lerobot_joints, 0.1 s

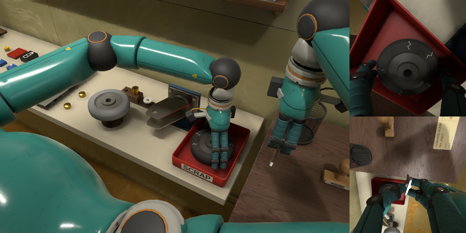R joints 130 100 -61 116 121 -111 -139, 391 -318 227, 1 1 -100, -98 -21 -1, 2, tips 0 -11 145, 12 12 146, -12 4 145. L joints 130 15 -80 67 -81 88 117, 481 -160 32, -1 0 -100, 80 60 -1, 126, tips 0 76 145, 12 -74 147, -12 -74 147. Torso joints 330. Base. Camera -20 -330 624, 63 37 -69, 52 -86 1
{"right_j1.pos": 129.7, "right_j2.pos": 100.5, "right_j3.pos": -61.4, "right_j4.pos": 116.1, "right_j5.pos": 120.8, "right_j6.pos": -111.2, "right_j7.pos": -139.5, "right_grip.pos": 2, "right_thumb_x.pos": 0.0, "right_thumb_y.pos": -11.3, "right_thumb_z.pos": 144.9, "right_index_x.pos": 11.5, "right_index_y.pos": 12.3, "right_index_z.pos": 146.1, "right_middle_x.pos": -11.5, "right_middle_y.pos": 3.8, "right_middle_z.pos": 145.2, "left_j1.pos": 130.3, "left_j2.pos": 14.5, "left_j3.pos": -80.1, "left_j4.pos": 66.9, "left_j5.pos": -80.9, "left_j6.pos": 87.9, "left_j7.pos": 117.1, "left_grip.pos": 100, "left_thumb_x.pos": 0.0, "left_thumb_y.pos": 75.5, "left_thumb_z.pos": 145.4, "left_index_x.pos": 11.5, "left_index_y.pos": -73.7, "left_index_z.pos": 146.6, "left_middle_x.pos": -11.5, "left_middle_y.pos": -73.8, "left_middle_z.pos": 146.7, "t1.pos": 329.7, "forward.pos": 0.0, "left.pos": 0.0, "turn_left.pos": 0.0}

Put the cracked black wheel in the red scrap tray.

{"right_j1.pos": 129.8, "right_j2.pos": 100.5, "right_j3.pos": -61.4, "right_j4.pos": 116.1, "right_j5.pos": 120.8, "right_j6.pos": -111.2, "right_j7.pos": -139.5, "right_grip.pos": 0, "right_thumb_x.pos": 0.0, "right_thumb_y.pos": 3.4, "right_thumb_z.pos": 138.0, "right_index_x.pos": 11.5, "right_index_y.pos": -0.4, "right_index_z.pos": 140.5, "right_middle_x.pos": -11.5, "right_middle_y.pos": -6.0, "right_middle_z.pos": 140.5, "left_j1.pos": 131.2, "left_j2.pos": 14.7, "left_j3.pos": -79.5, "left_j4.pos": 66.6, "left_j5.pos": -80.3, "left_j6.pos": 88.8, "left_j7.pos": 117.0, "left_grip.pos": 100, "left_thumb_x.pos": 0.0, "left_thumb_y.pos": 76.0, "left_thumb_z.pos": 145.4, "left_index_x.pos": 11.5, "left_index_y.pos": -73.2, "left_index_z.pos": 146.7, "left_middle_x.pos": -11.5, "left_middle_y.pos": -73.3, "left_middle_z.pos": 146.8, "t1.pos": 329.7, "forward.pos": 0.2, "left.pos": 0.0, "turn_left.pos": 0.0}
